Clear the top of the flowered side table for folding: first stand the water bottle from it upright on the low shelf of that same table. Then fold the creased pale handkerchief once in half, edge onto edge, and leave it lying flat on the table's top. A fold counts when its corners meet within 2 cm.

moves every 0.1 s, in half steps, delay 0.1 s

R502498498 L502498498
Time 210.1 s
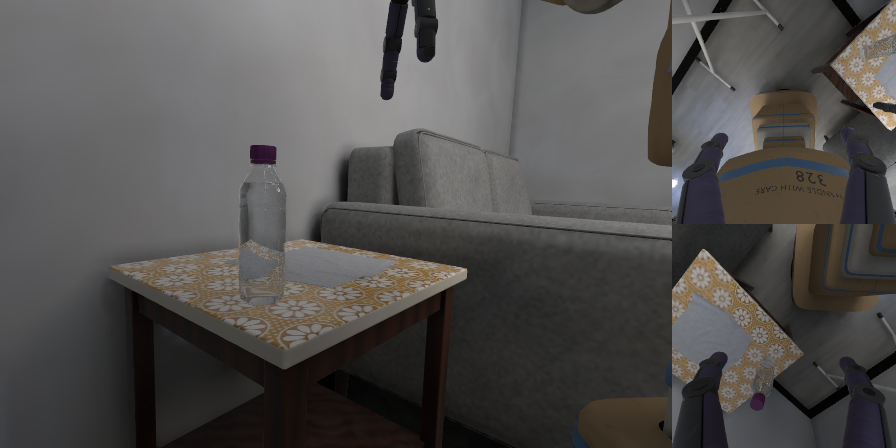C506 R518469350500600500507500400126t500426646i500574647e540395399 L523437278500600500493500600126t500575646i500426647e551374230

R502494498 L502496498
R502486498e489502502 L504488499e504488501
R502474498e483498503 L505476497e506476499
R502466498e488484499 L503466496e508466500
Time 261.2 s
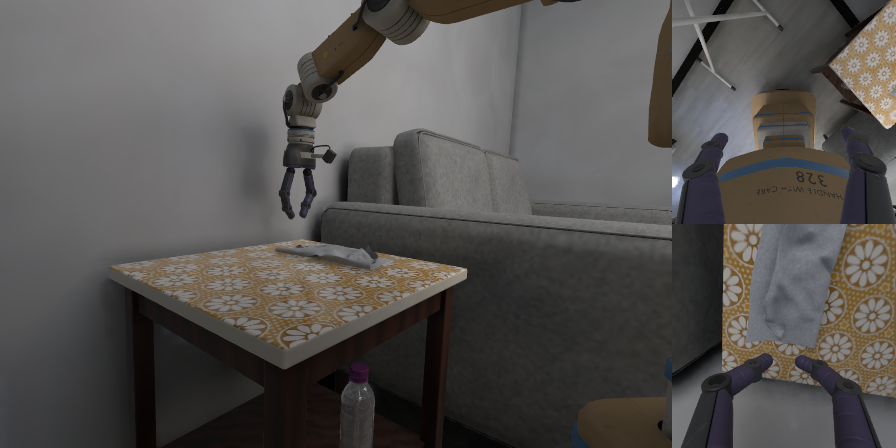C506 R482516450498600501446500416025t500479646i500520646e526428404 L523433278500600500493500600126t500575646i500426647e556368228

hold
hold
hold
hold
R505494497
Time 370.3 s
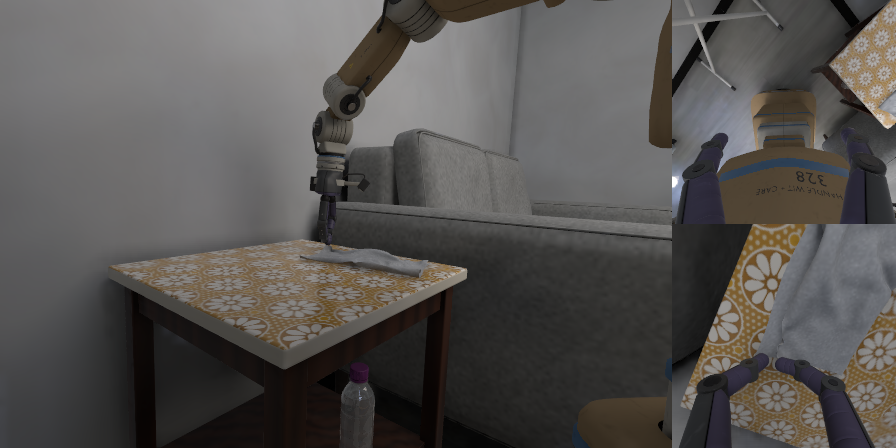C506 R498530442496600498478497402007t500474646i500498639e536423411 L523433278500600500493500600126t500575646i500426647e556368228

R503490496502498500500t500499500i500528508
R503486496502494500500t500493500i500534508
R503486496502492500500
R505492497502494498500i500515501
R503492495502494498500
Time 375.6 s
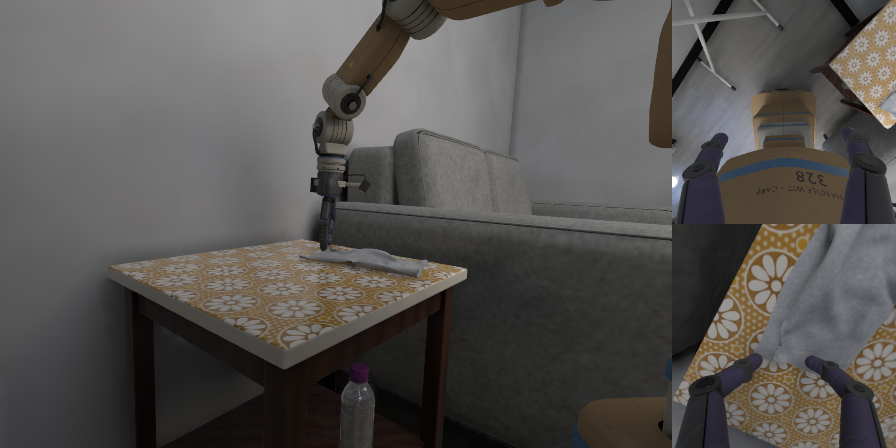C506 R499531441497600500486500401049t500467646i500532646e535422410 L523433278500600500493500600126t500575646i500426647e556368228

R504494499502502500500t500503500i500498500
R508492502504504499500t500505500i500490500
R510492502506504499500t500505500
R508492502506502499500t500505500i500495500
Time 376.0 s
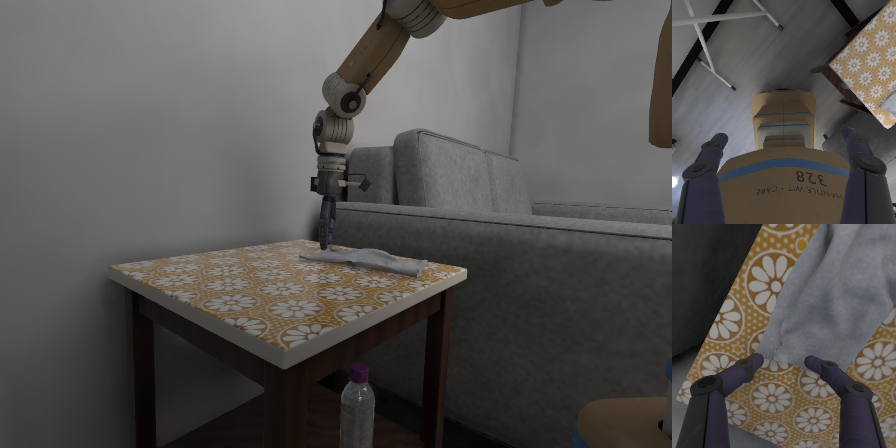C506 R499530441497600501485501401044t500469646i500530646e535421410 L523433278500600500493500600126t500575646i500426647e556368228

R508492502504502499500t500506500i500497500
R506492501504502501500t500504499i500496499
R504494499502502500500t500509497i500486496
Rt500503499i500496499
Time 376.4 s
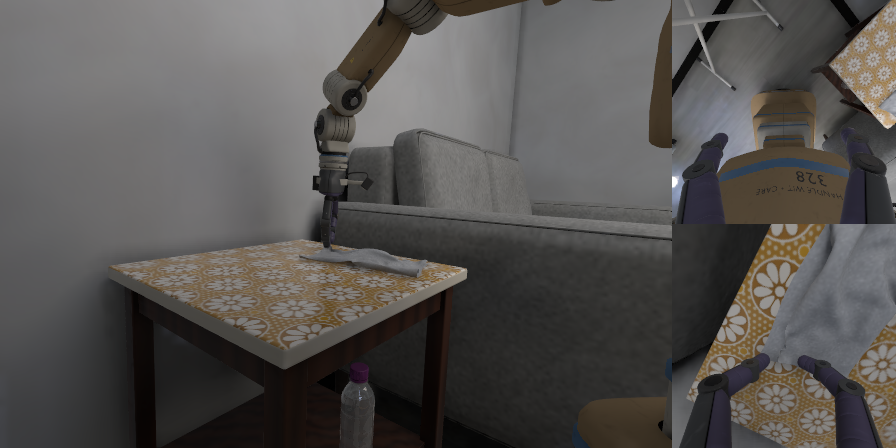C506 R501530442497600505483504402028t500477646i500522646e536419410 L523433278501600500493500600126t500575646i500426647e556368228

Rt500499501i500503502
hold
R500498498
R500508498502500500500i500502500
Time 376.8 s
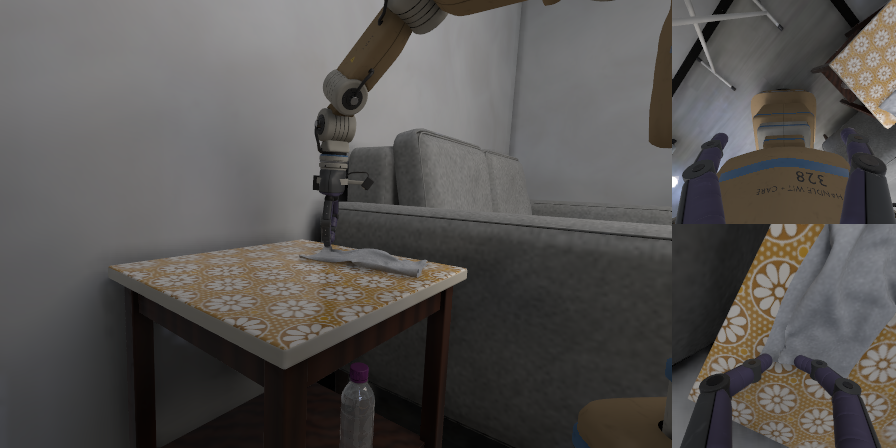C506 R501530442497600505483504402026t500478646i500520646e536419410 L523433278500600500493500600126t500575646i500426647e556368228

R502516498
R502512498
hold
R502496498
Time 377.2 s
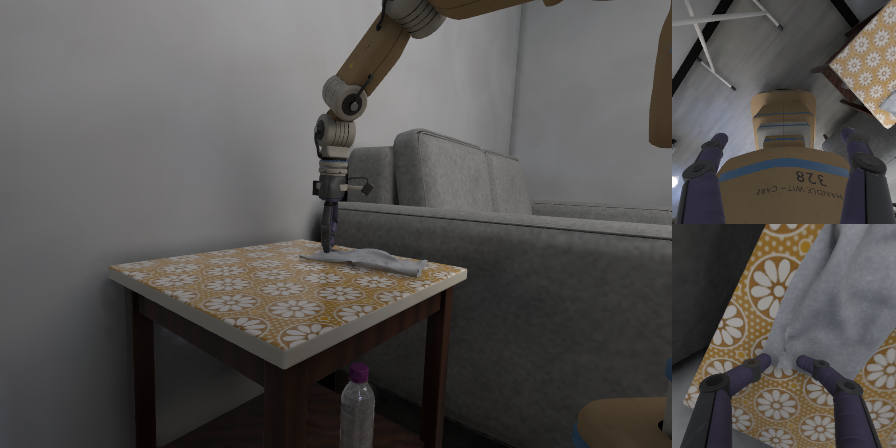C506 R500533442498600506483505402028t500477646i500522647e535422410 L523433278500600500493500600126t500575646i500426647e556368228

hold
R502496498
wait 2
R502496498
R502498498
hold
R502498498
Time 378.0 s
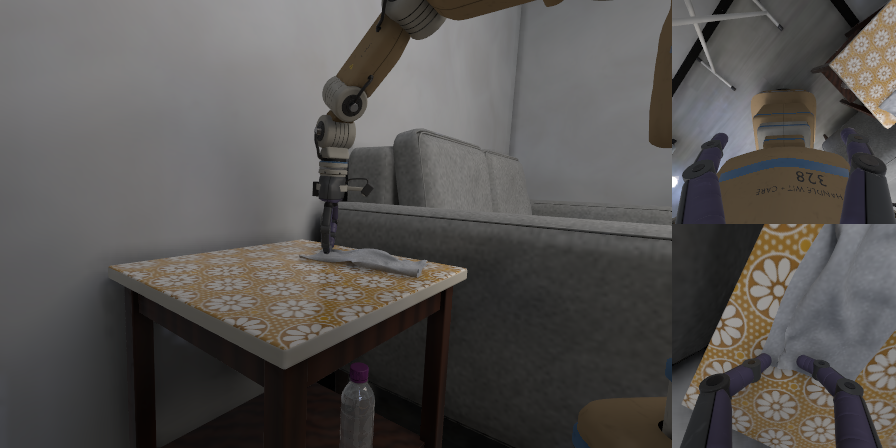C506 R500533442497600506483505402028t500477646i500522647e535422410 L523433278500600500493500600126t500575646i500426647e556368228

R502498498
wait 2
Rt500512501
hold
Rt500512500
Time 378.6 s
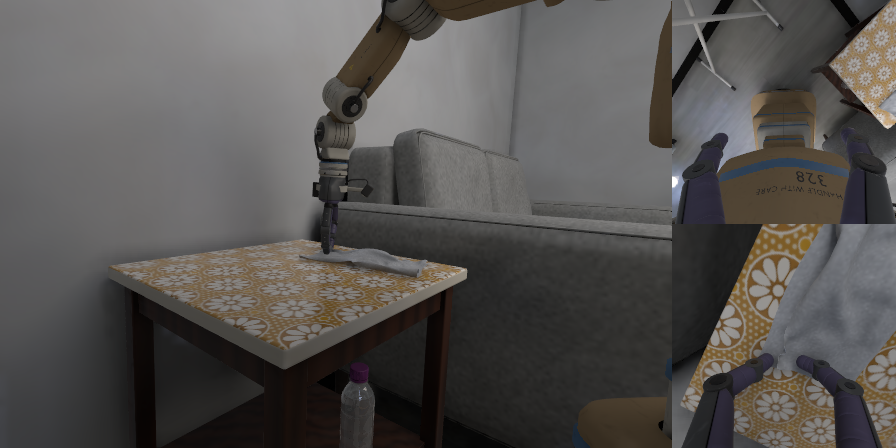C506 R500533442497600506483505402022t500483647i500522646e535422410 L523433278500600500493500600126t500575646i500426647e556368228

hold
hold
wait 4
Rt500510494
hold
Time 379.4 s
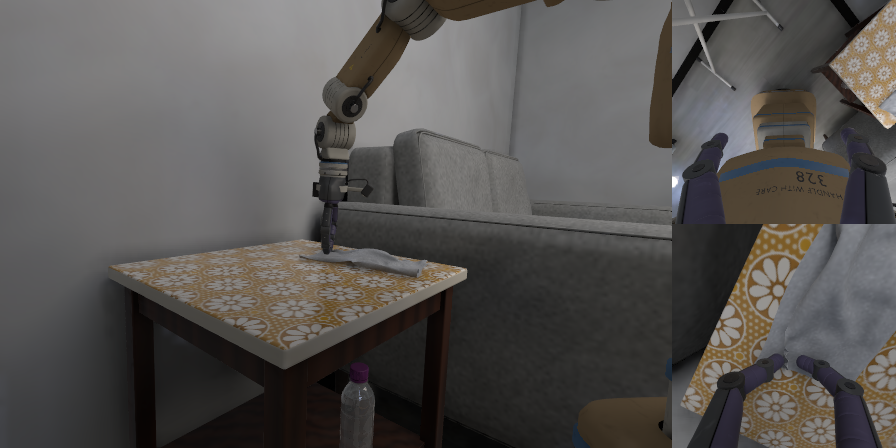C506 R500533442497600506483505402013t500492646i500522646e535422410 L523433278500600500493500600126t500575646i500426647e556368228

hold
hold
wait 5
Rt500509493
hold
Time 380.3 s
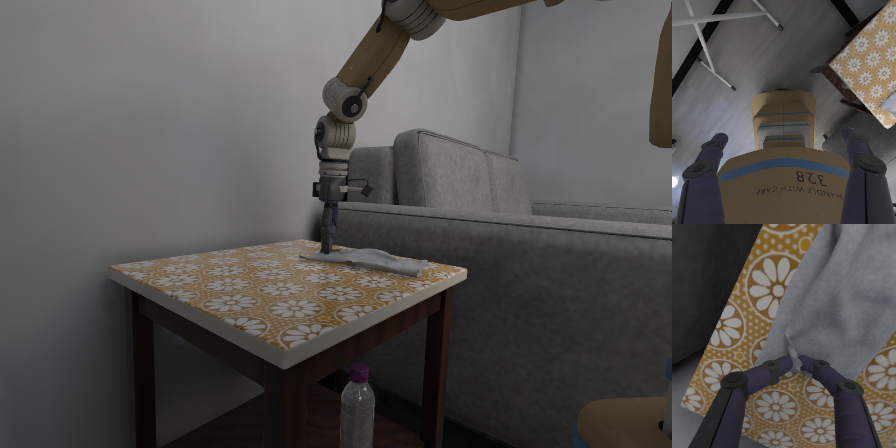C506 R500533442497600506483505402002t500504639i500522646e535422410 L523433278500600500493500600126t500575646i500426647e556368228

Rt500507494
hold
hold
hold
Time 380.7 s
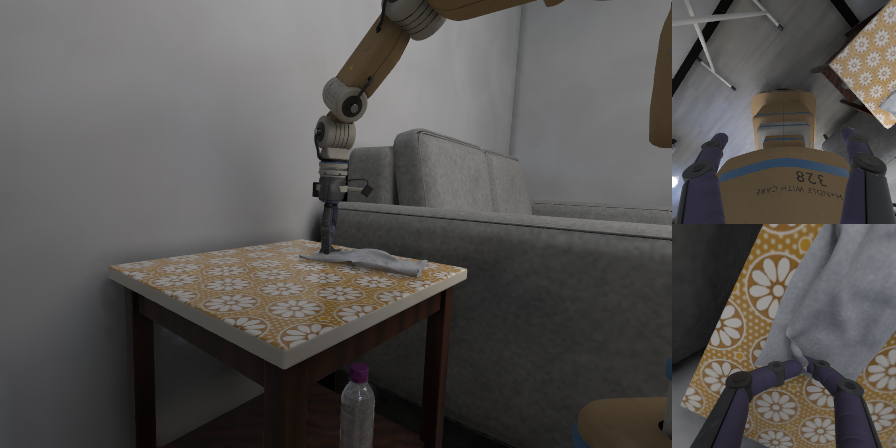C506 R500533442497600506483505402000t500510634i500523646e535422410 L523433278500600500493500600126t500575646i500426647e556368228

Rt500501497
Rt500500498
Rt500500498
Rt500501497
hold
Rt500502497
Rt500502497
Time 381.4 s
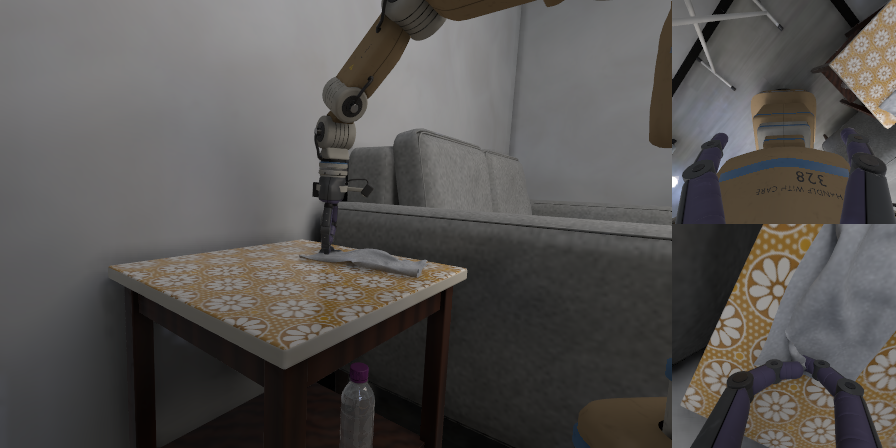C506 R500533442497600506483505402000t500512629i500522646e535422410 L523433278500600500493500600126t500575646i500426647e556368228

Rt500502496i500492500
hold
hold
hold
Rt500500501
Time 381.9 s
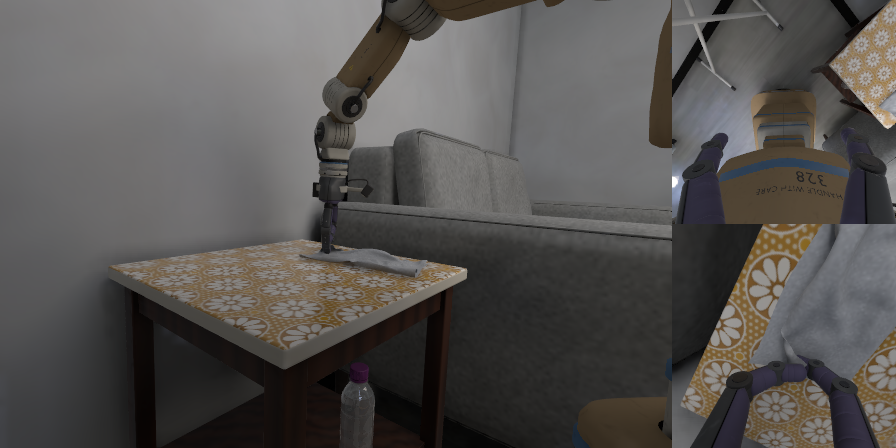C506 R500533442497600506483505402000t500514625i500516646e535422410 L523433278500600500493500600126t500575646i500426647e556368228

Rt500501500
Rt500501497
hold
hold
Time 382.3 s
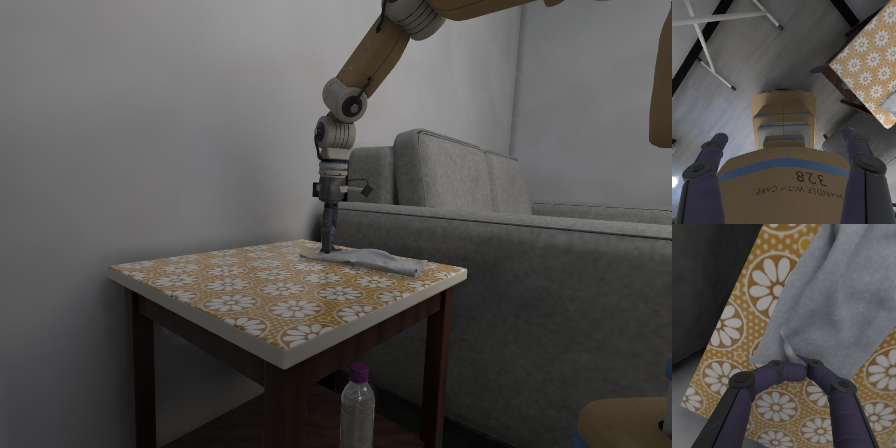C506 R500533442497600506483505402000t500514625i500516646e535422410 L523433278500600500493500600126t500575646i500426647e556368228

Rt500500499
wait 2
Ri500510500
hold
Rt500500501
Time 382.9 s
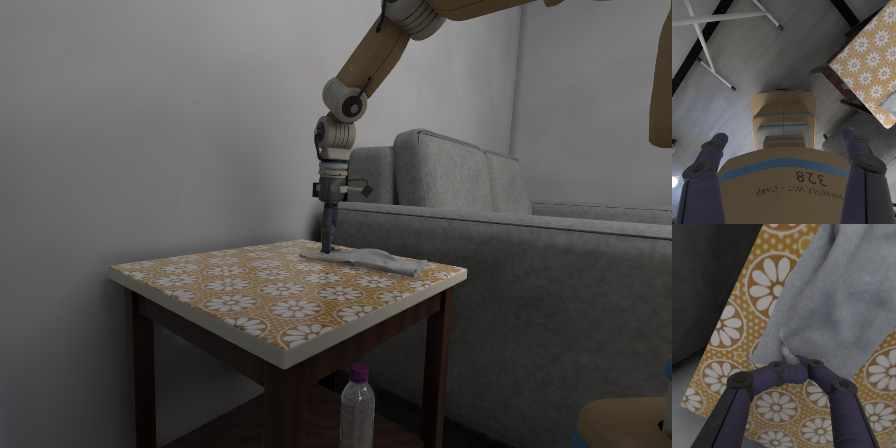C506 R500533442497600506483505402000t500515622i500518646e535422410 L523433278500600500493500600126t500575646i500426647e556368228

Ri500505501
hold
Rt500500502
hold
Rt500499502
hold
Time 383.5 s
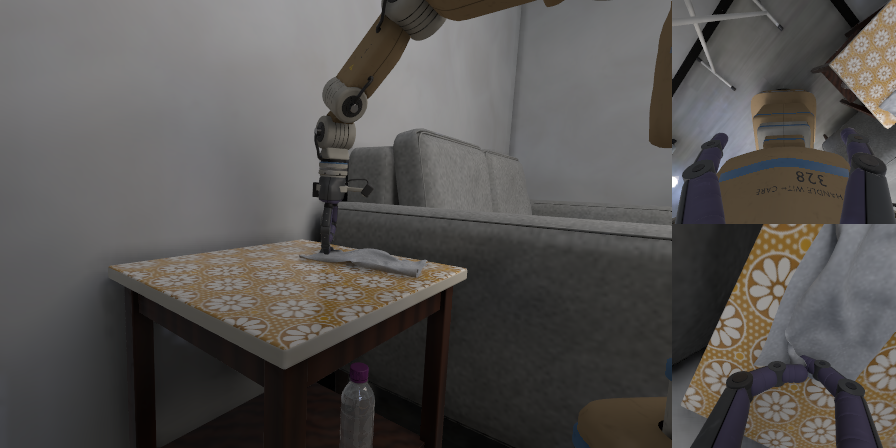C506 R500533442497600506483505402000t500515624i500523646e535422410 L523433278500600500493500600126t500575646i500426647e556368228

Rt500500498
hold
Rt500500497
Rt500499499
Rt500487510
Rt500488508
Rt500488507
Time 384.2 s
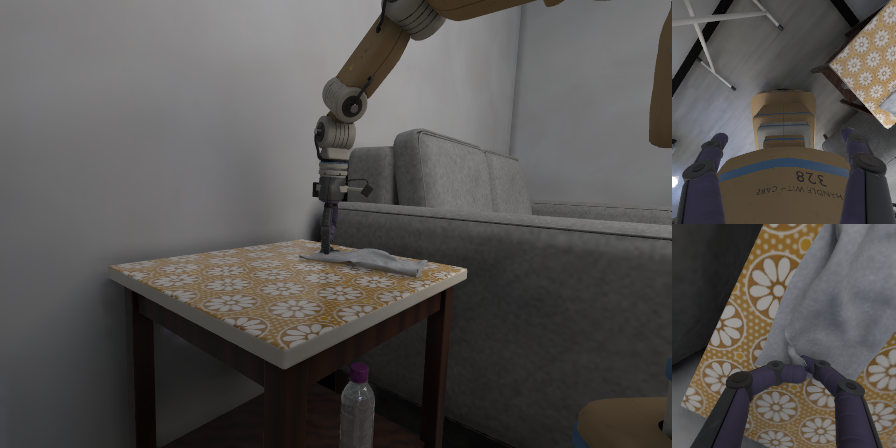C506 R500533442497600506483505402000t500511625i500523646e535422410 L523433278500600500493500600126t500575646i500426647e556368228

Rt500489504
Rt500488504
Rt500485506
Rt500486509
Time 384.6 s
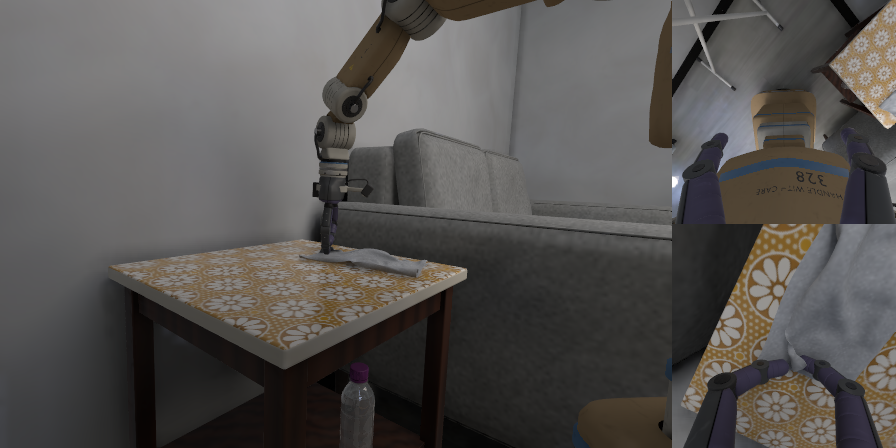C506 R500533442497600506483505402011t500495634i500523646e535422410 L523433278500600500493500600126t500575646i500426647e556368228

Rt500488509
Rt500491507
Rt500494504
hold
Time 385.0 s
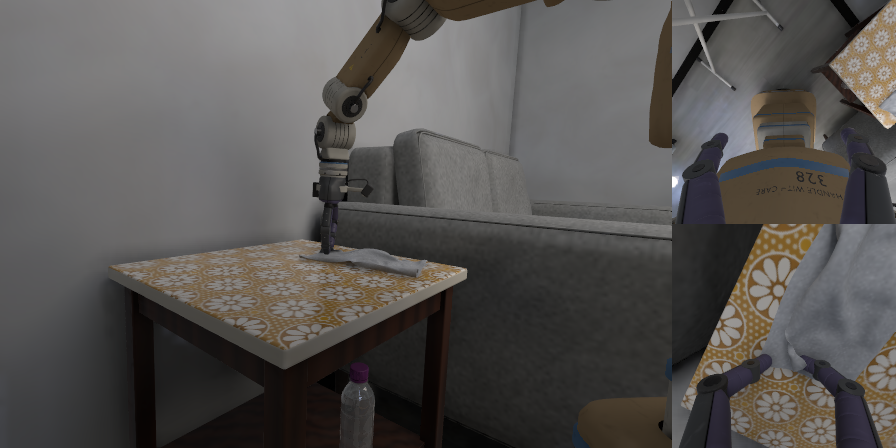C506 R500533442497600506483505402031t500476646i500523646e535422410 L523433278500600500493500600126t500575646i500426647e556368228

hold
R502498500496500501500
R502496502483500503500
R502496502481500504500
R502496502
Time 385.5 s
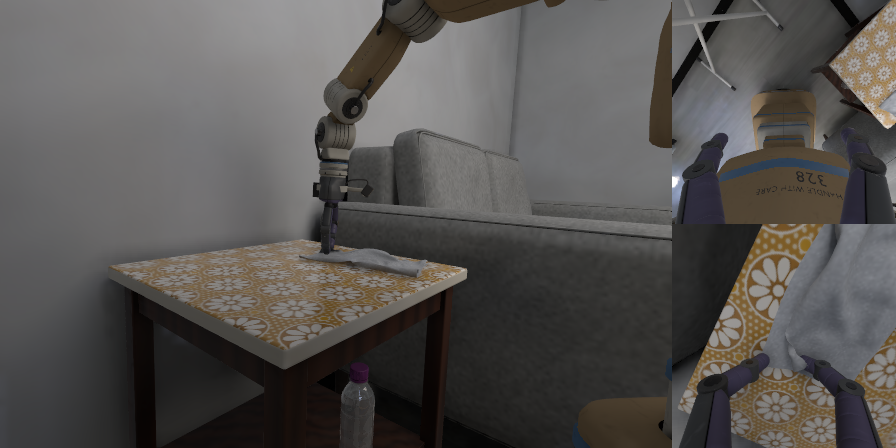C506 R500533442497600500483500402032t500475646i500524646e536424411 L523433278500600500493500600126t500575646i500426647e556368228

hold
hold
hold
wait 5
Ri500484500
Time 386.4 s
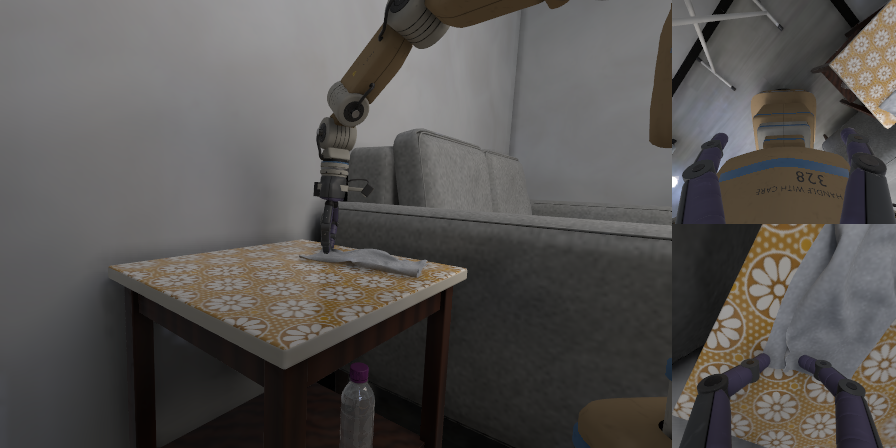C506 R500533442496600496483495402032t500476646i500524647e537425412 L523433278500600500493500600126t500575646i500426647e556368228

hold
hold
hold
hold
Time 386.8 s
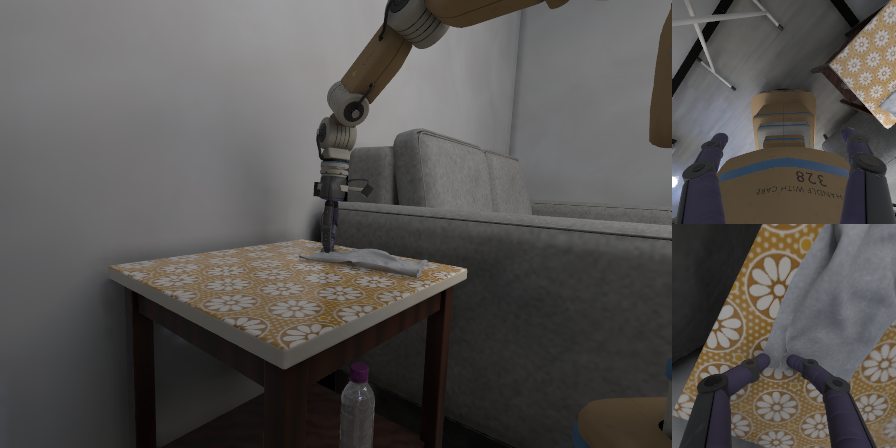C506 R500533442496600496483495402017t500476646i500510647e537425412 L523433278500600500493500600126t500575646i500426647e556368228

hold
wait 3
R500492498506500499500
R500488498513500497500
R500488498511500498500
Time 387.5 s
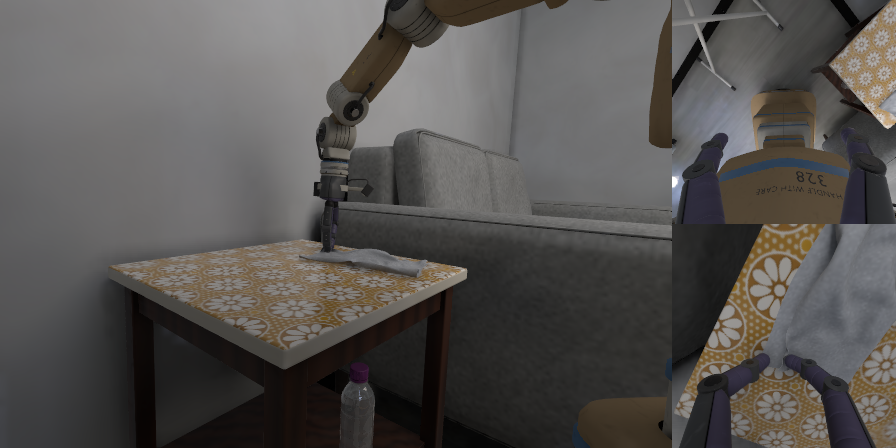C506 R500533442496600499483498402017t500475646i500509647e536425411 L523433278501600500493500600126t500575646i500426647e556368228

hold
R502494498
hold
hold
R502492502506500499500
